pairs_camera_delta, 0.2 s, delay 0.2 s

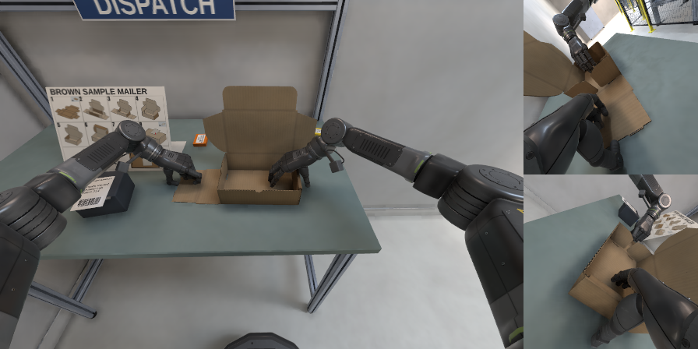R 92 30 676, -3 68 73, -100 -4 0, 96, tips 15 -12 123, 21 105 124, 4 106 126, -13 106 121, -28 104 102. L -251 36 693, 10 71 70, -99 7 8, 31, tips 16 -15 107, 16 -78 108, 6 -44 74, -10 -40 66, -22 -39 60. Base. Head -1 42. Camera 509, 0 -72 -70

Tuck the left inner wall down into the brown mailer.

R: position x=+2 y=+12 z=+10 rotation rx=-0.9 ry=+2.1 rz=-2.2 thumb thumb_x=+0 thumb_y=+0 thumb_z=-1 index index_x=+0 index_y=+1 index_z=+0 middle middle_x=+0 middle_y=+0 middle_z=+1 ring ring_x=+0 ring_y=+0 ring_z=+0 little little_x=+0 little_y=+0 little_z=+0 | L: position x=+5 y=+0 z=+0 rotation rx=-0.4 ry=+0.5 rz=-0.1 grip=-3 thumb thumb_x=+1 thumb_y=-3 thumb_z=-1 index index_x=+0 index_y=+1 index_z=+0 middle middle_x=+0 middle_y=+0 middle_z=+0 ring ring_x=+0 ring_y=+0 ring_z=+0 little little_x=+0 little_y=+0 little_z=+0 | base forward=+0 left=+0 turn_left=+0.0 | head pan=-0.1 tilt=+0.0
